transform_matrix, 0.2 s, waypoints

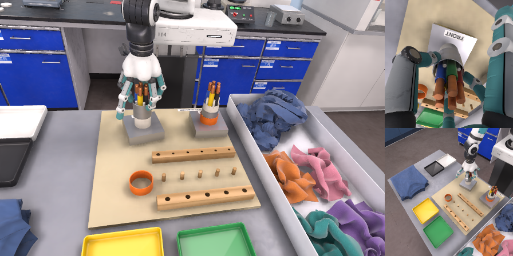R 375 -129 134, 0 0 -100, 42 91 0, 49, tips 0 -35 147, 100 -32 140, 19 25 146, -18 25 146, -89 -29 145. Camera 995 -156 548, -74 23 -63, 21 97 11
matrix: -0.909 0.418 -0.001 0.375 0.418 0.909 0.000 -0.129 0.001 0.000 -1.000 0.134; gripper: 0.049; thumb: 0.000 -0.035 0.147; index: 0.100 -0.032 0.140; middle: 0.019 0.025 0.146; ring: -0.018 0.025 0.146; little: -0.089 -0.029 0.145

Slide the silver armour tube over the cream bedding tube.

matrix: -0.908 0.418 0.000 0.376 0.418 0.908 0.000 -0.129 0.000 0.000 -1.000 0.124; gripper: 0.035; thumb: -0.001 -0.027 0.144; index: 0.100 -0.032 0.141; middle: 0.014 0.019 0.144; ring: -0.014 0.019 0.144
